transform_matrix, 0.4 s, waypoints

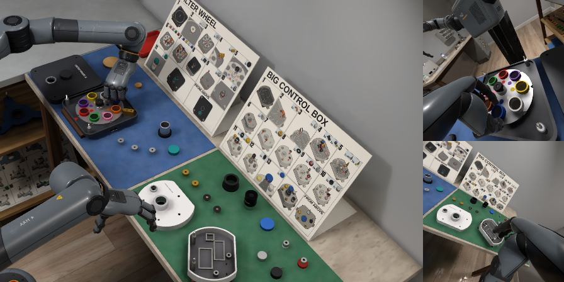R 465 -317 1073, 0 0 -100, 100 0 0, 96, tips 17 -13 122, 29 106 123, 6 107 125, -18 107 121. L 590 285 910, 0 0 -100, 68 73 0, 15, tips 16 -24 123, 25 -66 125, 6 -45 64, -14 -43 57. Base. Camera 291 -1117 2180, 30 64 -71, 93 -35 8
right matrix: 0.000 1.000 0.000 0.465 1.000 0.000 0.000 -0.317 0.000 0.000 -1.000 1.073; gripper: 0.096; thumb: 0.017 -0.013 0.122; index: 0.029 0.106 0.123; middle: 0.006 0.107 0.125; ring: -0.018 0.107 0.121
left matrix: -0.730 0.683 0.002 0.590 0.683 0.730 0.001 0.285 0.000 0.002 -1.000 0.910; gripper: 0.015; thumb: 0.016 -0.024 0.123; index: 0.025 -0.066 0.125; middle: 0.006 -0.045 0.064; ring: -0.014 -0.043 0.057
base: 0.000 0.000 0.000

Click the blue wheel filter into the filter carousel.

left matrix: -0.730 0.683 0.002 0.588 0.683 0.730 0.001 0.284 -0.001 0.002 -1.000 0.911; gripper: 0.000; thumb: 0.017 -0.031 0.122; index: 0.024 -0.059 0.123; ring: -0.013 -0.043 0.057
